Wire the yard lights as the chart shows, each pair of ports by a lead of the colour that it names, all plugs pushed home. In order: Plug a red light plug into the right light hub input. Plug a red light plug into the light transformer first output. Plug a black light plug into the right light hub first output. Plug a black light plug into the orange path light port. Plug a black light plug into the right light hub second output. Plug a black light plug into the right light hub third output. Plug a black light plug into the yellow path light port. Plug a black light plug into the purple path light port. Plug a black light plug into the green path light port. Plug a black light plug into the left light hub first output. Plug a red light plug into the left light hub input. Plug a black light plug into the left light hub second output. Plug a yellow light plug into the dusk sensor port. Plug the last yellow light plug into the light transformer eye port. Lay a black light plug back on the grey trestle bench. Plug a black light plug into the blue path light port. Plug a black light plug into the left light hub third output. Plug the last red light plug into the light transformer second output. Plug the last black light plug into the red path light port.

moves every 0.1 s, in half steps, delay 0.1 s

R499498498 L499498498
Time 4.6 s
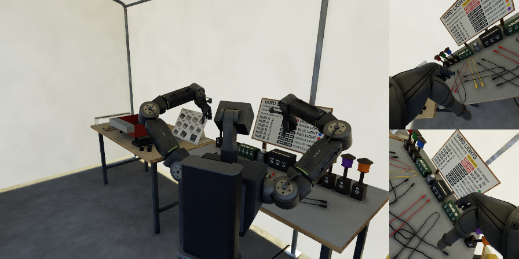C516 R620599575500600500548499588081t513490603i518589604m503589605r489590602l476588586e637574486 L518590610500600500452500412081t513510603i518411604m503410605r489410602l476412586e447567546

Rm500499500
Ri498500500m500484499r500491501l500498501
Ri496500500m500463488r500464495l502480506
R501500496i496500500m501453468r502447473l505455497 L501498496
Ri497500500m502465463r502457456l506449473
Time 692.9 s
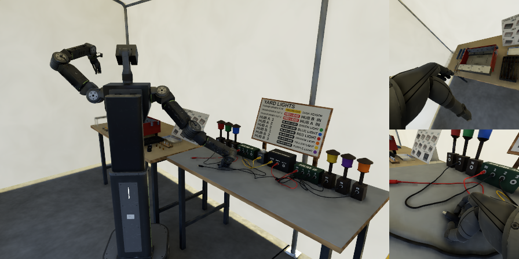C516 R545687664453585524545499589012t514522590i515557591m505536562r492534555l482532550e496611630 L315534763500600500506500400081t513510603i518411604m503410605r489410602l476412586e288512673

Ri500495500
R500500500t500502500i501495500
Rt500502500i501495500
Rt500503500i501495500
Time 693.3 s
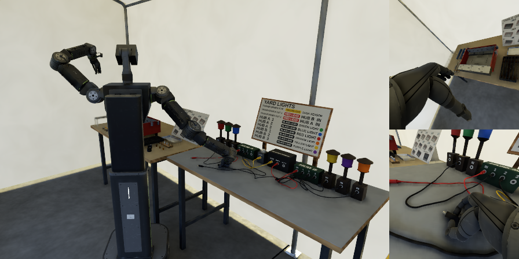C516 R545687664453585524545499589006t515525590i515550592m505536562r492534555l482532550e496611630 L315534763500600500506500400081t513510603i518411604m503410605r489410602l476412586e288512673

R500502500t500499500i500499500
Rt500502499i500498498m500500499l500501499
Rt500505498i500496497m500500497r500500497l500500498
R498500501t500506498i501495497l501500498
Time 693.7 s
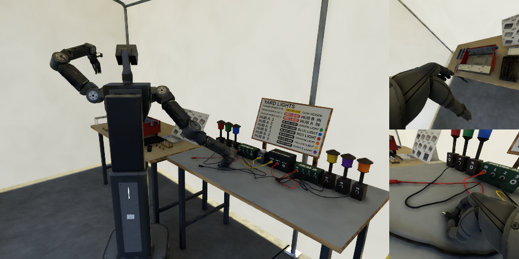C516 R545687664453585524545499589004t515526590i516548592m505537562r492534555l482533550e496611631 L315534763500600500506500400081t513510603i518411604m503410605r489410602l476412586e288512673

Rt500506498m500500497l501500498
R500500500t500507497i501494497m500500497r500500498l501500498
Rt501506498i501495498r500500498l500500498
Rt500503499i500496499m500500497r500500498l500500498
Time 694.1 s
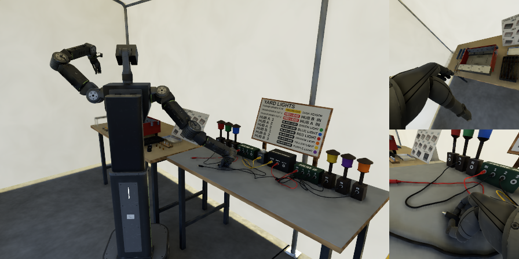C516 R545687664453585524545499589003t515527590i516548591m505537559r492534552l483533547e496611630 L315534763500600500506500400081t513510603i518411604m503410605r489410602l476412586e288512673

Ri500497499r500500498
Rt500502499r500501498l500501499
hold
hold
Rr499500500
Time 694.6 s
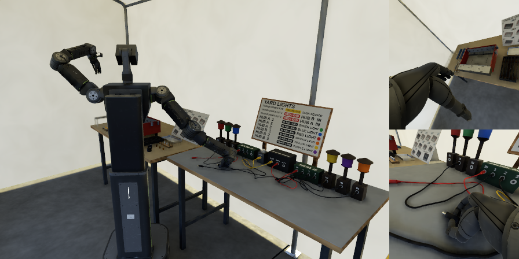C516 R545687664453585524545499589003t515526590i515548591m505537556r491535549l482534545e496611631 L315534763500600500506500400081t513510603i518411604m503410605r489410602l476412586e288512673

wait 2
R500492500
R500482500
R499468498
R497456497500502500500
R497450503500510500500
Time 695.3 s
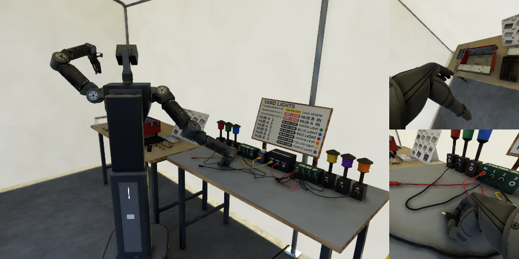C516 R545684664453585524545500590003t515526590i515548592m505537556r491535549l482534545e495610628 L315534763500600500506500400081t513510603i518411604m503410605r489410602l476412586e288512673

R497448511502518499500
R497456516502526499500t500504499i501496498
R496466520502530499500t500505499i501495498m500501499r500501499l500501499
R496474522502532499500i501495497m500501498
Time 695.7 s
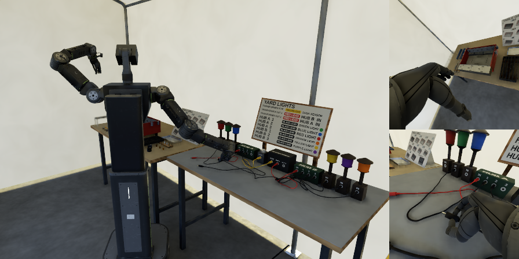C516 R545676666455585528552499585003t515526590i515548592m505537556r491535549l482534545e490607620 L315534763500600500506500400081t513510603i518411604m503410605r489410602l476412586e288512673

R496480522503532497500t501506498i501494497r500501498l500501498e455510477
R496484522503532497500i501495497e449522485
R496488522501532497500t501505498i501496498m500500499r500501499e449526491
R497490524501532497500t501503499i501497499e457518490
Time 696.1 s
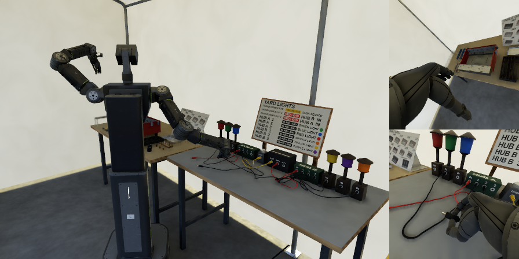C516 R545672670463585537568498574003t514527590i515548591m505538554r491536548l482535543e483607615 L315534763500600500506500400081t513510603i518411604m503410605r489410602l476412586e288511673

R497490524501532497500i500497499m500500501r500500501l500499501e465508488
R497492524501532497500m500500502r500499502
R498494521502532499500l501499502
R498494521501532497500
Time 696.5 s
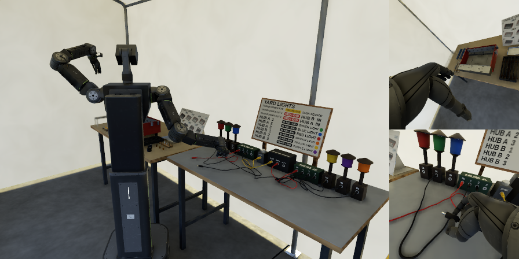C516 R544671674472586543581497559004t515527590i515548592m505538554r491536548l481534544e476609613 L315534763500600500506500400081t513510603i518411604m503410605r489410602l476412586e288512673

R496496522499532498500m500499501
R497496524499532498500
R498498526501530497500
R500498525501530497500i501496498
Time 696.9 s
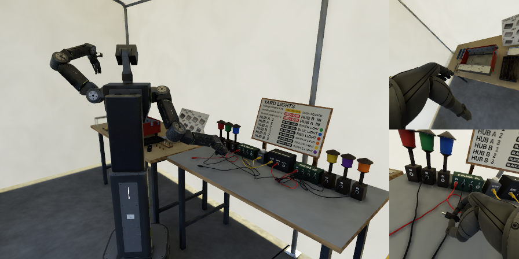C516 R544670678481586548591496542003t515527590i515548592m505537556r492535549l482534545e473608610 L315534763500600500506500400081t513510603i518411604m503410605r489410602l476412586e288512673

R502498527501532497500i501497498
R502498527501532497500e460548527
R504498526501532497500e454560540
R504500526501532496500i500496498e449566552
